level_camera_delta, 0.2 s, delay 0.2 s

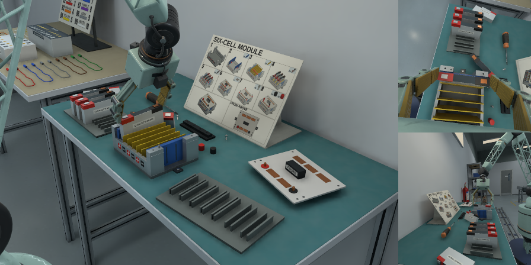R -182 535 1179, -27 86 43, 78 -6 62, 147. Camera 668, 0 46 89, 100 0 0

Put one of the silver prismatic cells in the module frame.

R499507499500500500483
